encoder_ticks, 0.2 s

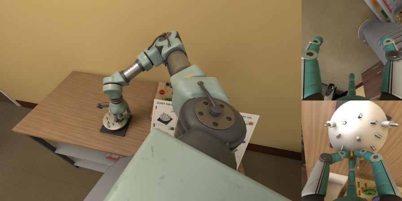R joints 89 59 -119 111 -123 73 -64, 419 -331 75, 0 0 -100, 17 -99 0, 16, tips 0 -16 147, 14 8 146, -14 8 146. L joints 111 60 -74 123 -119 146 -79, 346 292 429, 0 0 -100, 0 -100 0, 142, tips 0 82 147, 71 -41 147, -71 -41 147. Torso joints 493. Base. Head -58 48. Camera 67 -67 677, 35 -57 -74, -85 -53 0
3057,2714,693,3309,647,2880,1314,16,0,-16,147,14,8,146,-14,8,146,3314,2736,1204,3447,692,3706,1153,142,0,82,147,71,-41,147,-71,-41,147,493,0,0,2048,1386,2594

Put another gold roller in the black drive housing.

3089,2733,695,3333,656,2910,1306,17,0,-17,147,13,7,146,-14,9,146,3314,2736,1204,3447,692,3706,1153,142,0,82,147,71,-41,147,-71,-41,147,493,0,0,2048,1387,2594
